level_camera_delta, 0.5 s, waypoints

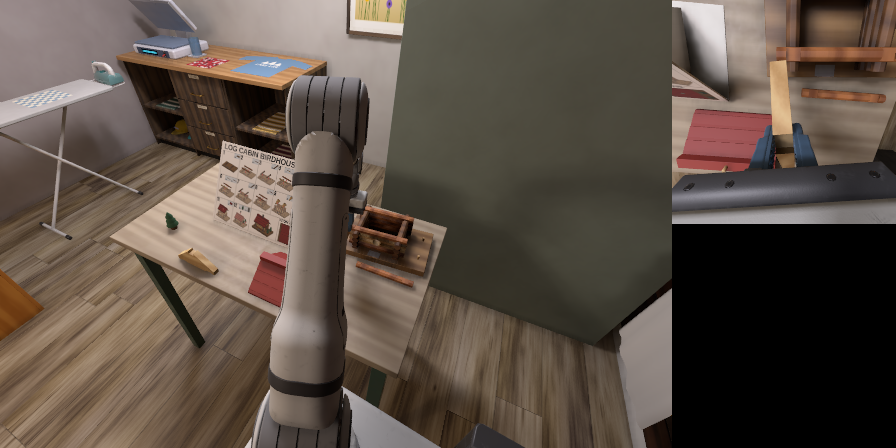R 26 612 669, -1 100 0, 96 1 -29, 20. Base. Head -59 42. Camera 793, 0 67 74, 100 0 0

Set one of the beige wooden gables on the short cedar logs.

R659504561500508499490 B500500500
